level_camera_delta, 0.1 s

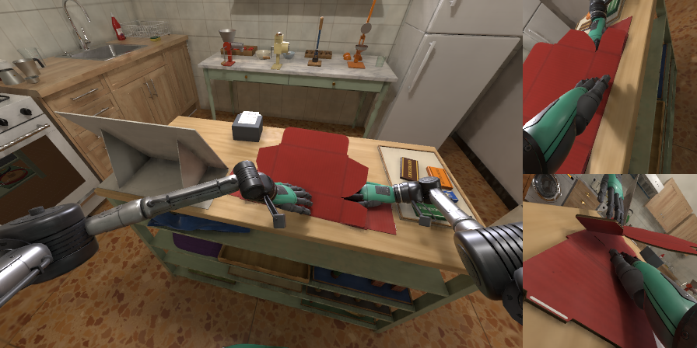R 312 568 423, -37 92 16, -89 -40 22, 30, tips 56 103 74, 26 144 97, 3 153 102, -18 145 97, -40 123 85. L 53 496 339, -9 100 4, -87 -6 -48, 31, tips 55 -104 74, 27 -143 97, 5 -156 96, -20 -149 91, -40 -123 85. Base. Head 4 39. Camera 1338, 0 69 72, 100 0 0

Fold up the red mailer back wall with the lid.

R500508495499499499485t501499500i505490510m506491509r500499500l500500500 L500514505494499506499t500500500i500500500m497501503r500508510l500500500 B500500500 E500500
